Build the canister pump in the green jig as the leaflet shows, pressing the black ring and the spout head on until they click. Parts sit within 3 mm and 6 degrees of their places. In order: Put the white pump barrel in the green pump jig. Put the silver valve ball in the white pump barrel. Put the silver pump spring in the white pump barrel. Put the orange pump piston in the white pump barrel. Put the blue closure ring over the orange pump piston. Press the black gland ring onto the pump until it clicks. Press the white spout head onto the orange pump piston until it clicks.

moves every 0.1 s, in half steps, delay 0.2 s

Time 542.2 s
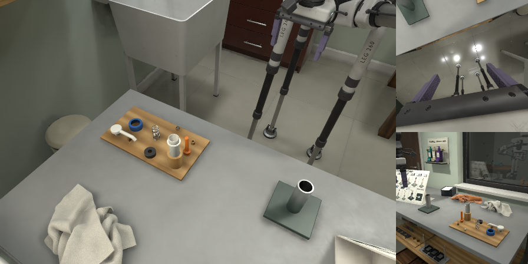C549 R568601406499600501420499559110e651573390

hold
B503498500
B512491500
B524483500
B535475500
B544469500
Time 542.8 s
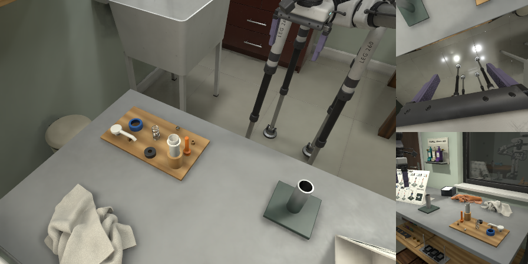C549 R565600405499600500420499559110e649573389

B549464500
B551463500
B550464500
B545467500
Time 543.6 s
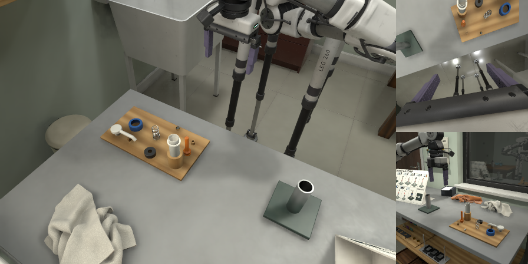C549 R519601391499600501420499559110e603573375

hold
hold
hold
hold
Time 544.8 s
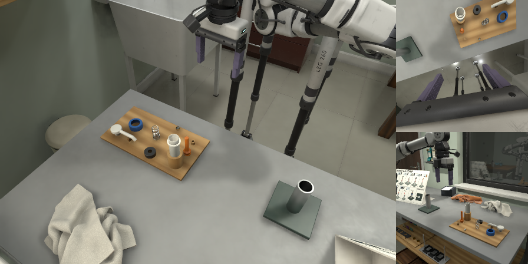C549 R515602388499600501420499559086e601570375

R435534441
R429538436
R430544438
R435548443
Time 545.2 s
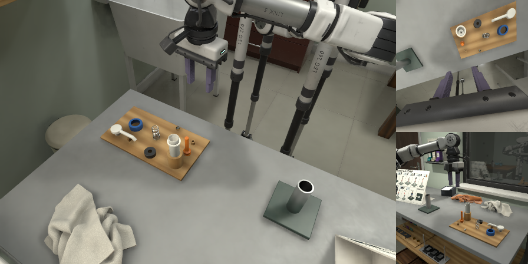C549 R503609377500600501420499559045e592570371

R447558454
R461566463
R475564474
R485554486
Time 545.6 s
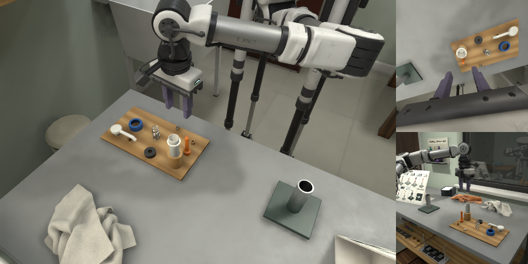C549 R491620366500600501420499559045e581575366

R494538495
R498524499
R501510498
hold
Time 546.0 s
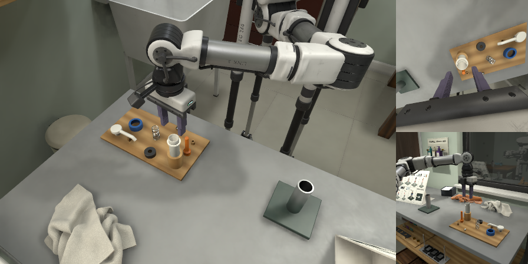C549 R488630363499600501420499559045e578582364

R500500500
hold
hold
R500504500
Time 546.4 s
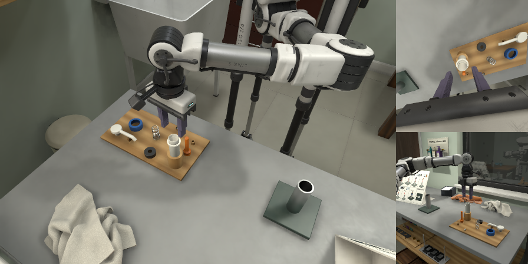C549 R488631363499600501420499559045e578582364

R500508500
R500514500
R500520500
R500528500
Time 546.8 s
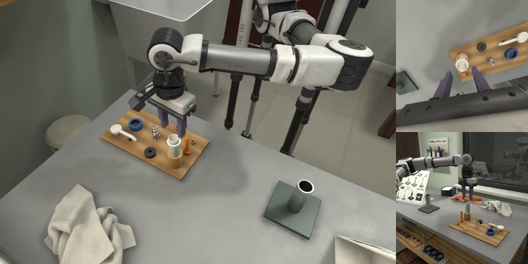C549 R488632363499600501420499559045e578582364

R500532500
R500530500
R501526498
R500518500
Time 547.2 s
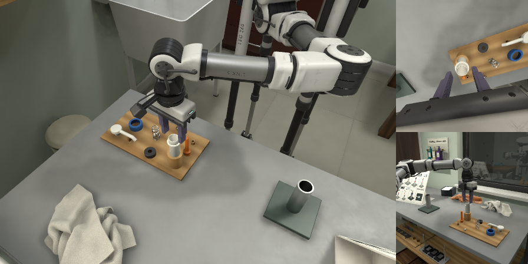C549 R488638363499600501420499559045e578585364

R500512500
hold
hold
hold
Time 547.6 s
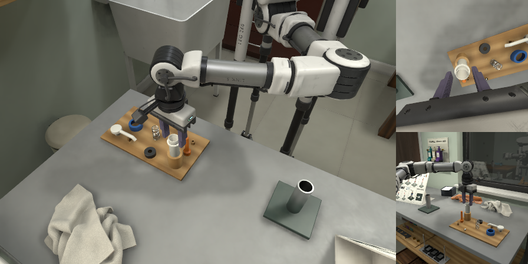C549 R488641363499600501420499559045e578587364

R500500500500498500492
hold
hold
hold
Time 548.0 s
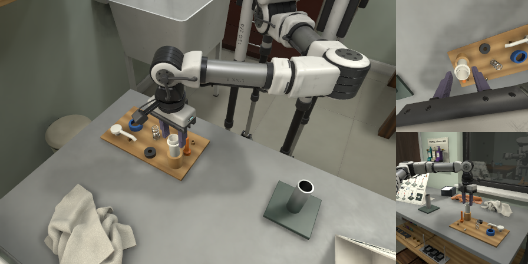C549 R488641363499600501419499559045e579587364

hold
R500500500500500500492
hold
R500500500500500500492
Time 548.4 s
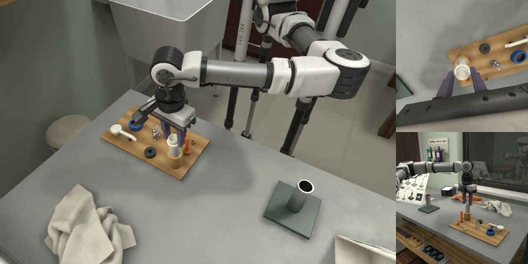C549 R488641363499600501419499559029e578587364

hold
hold
hold
R500500500500500500492
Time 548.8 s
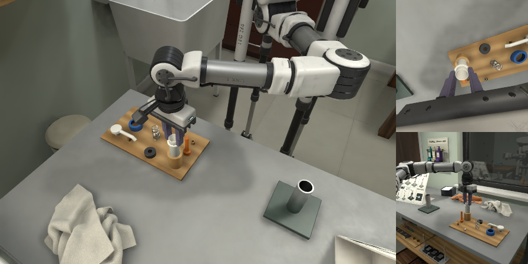C549 R488641363499600501419499559028e578587364

hold
hold
R500494500
R499488502
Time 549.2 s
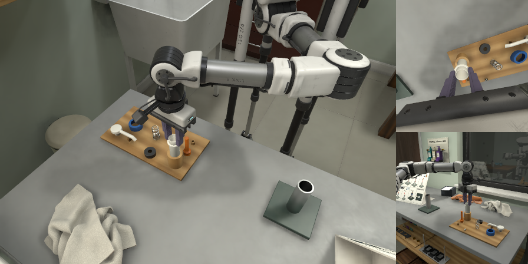C549 R488641363499600501419499559028e579587364

R499476502
R499464502
R500450500
R501438498
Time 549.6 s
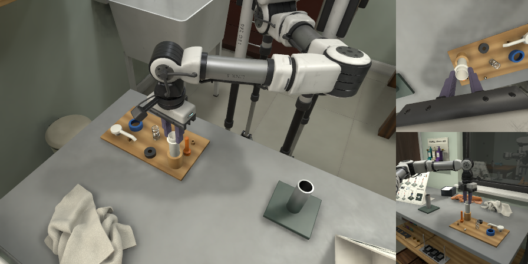C549 R488638363499600501419499559028e578586364

R501424498
R504416500
R517414493
R535422484
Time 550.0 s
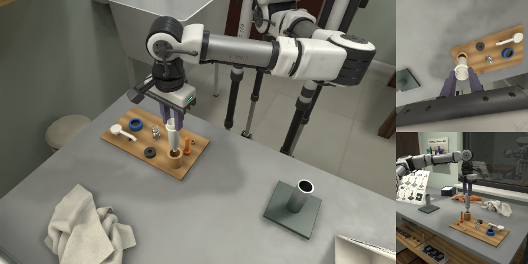C549 R488621363499600501419499559028e578577365

R557440470
R573460461e562482520
R584480457e576470531
R589492460e579476535
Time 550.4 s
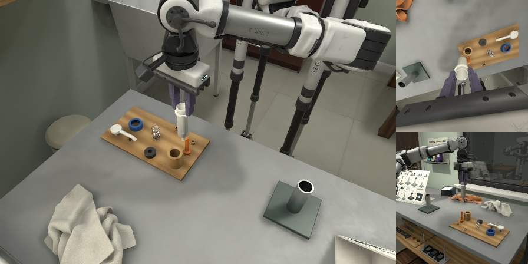C549 R497609358499600501419499559028e583573367

R590498462
R591500460
R592500459
R594498460
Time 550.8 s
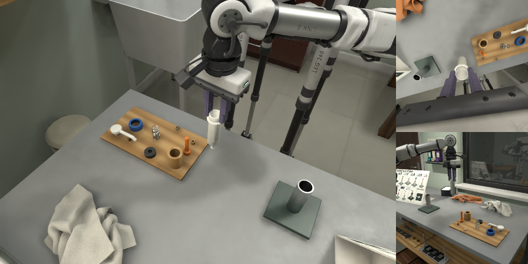C549 R518607349499600501419499559027e602570375

R591498460
R592498459e554490540
R592500459e551478546
R592500459e545488540
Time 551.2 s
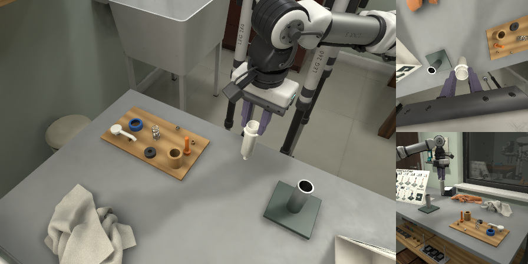C549 R537607341499600501419499559027e614572382

R588500459
R584500461
R572502467
R560508469
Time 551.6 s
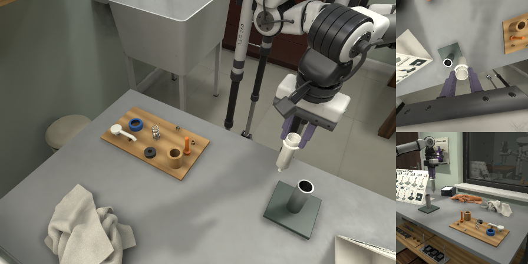C549 R556607332499600501419499559027e623572389

R544516475
R530522484
R515520492
R504516500
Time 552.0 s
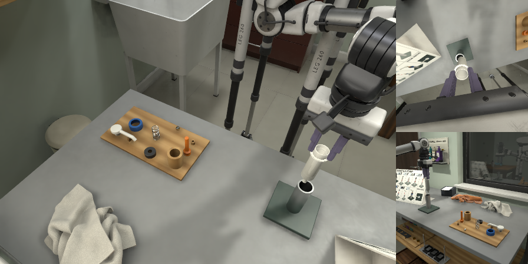C549 R565609327499600501419499559027e625574391

hold
hold
R500500500
hold
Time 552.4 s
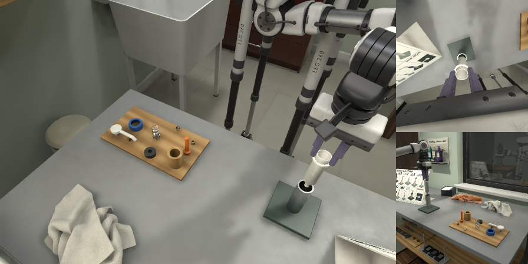C549 R567612327499600501419499559027e627576391

hold
R498502499
R498504499
R497508501
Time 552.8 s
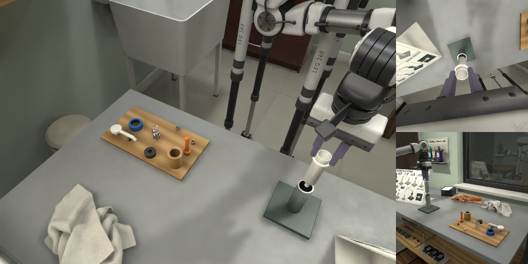C549 R567612327499600501419499559027e627576391

R499512502
R500518500
R500522500
R500526500
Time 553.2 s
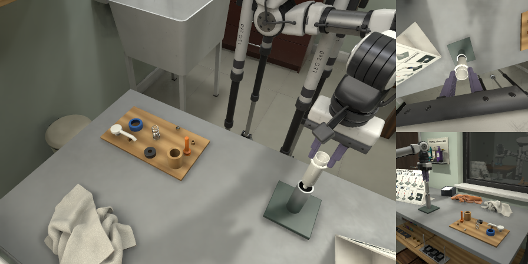C549 R566614327499600501419499559027e627576391

R500528500
R500528500
R500528500
R500528500
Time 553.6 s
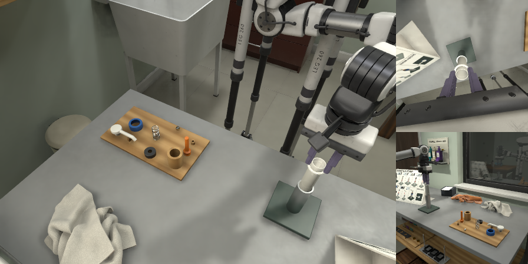C549 R566620327499600501419499559027e628580391

R500528500
R498528499
R498528499
R499528502
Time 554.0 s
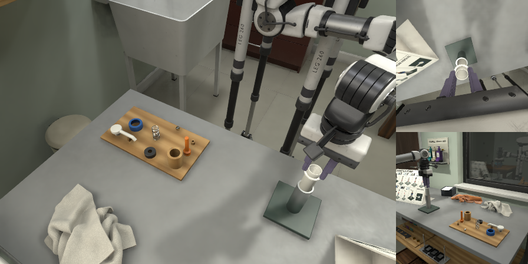C549 R566626327499600501419499559027e628582391

R499528502
R500528500499500502500
R500528500
R500526500
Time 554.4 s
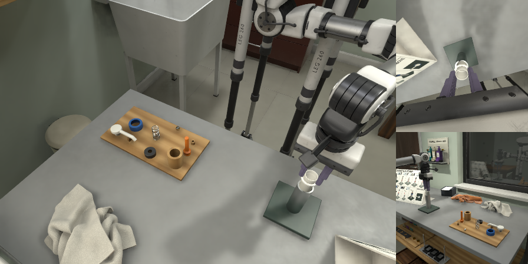C549 R566632327500600500419499559027e629586391

R500522500
R500520500
R500516500
R498510499
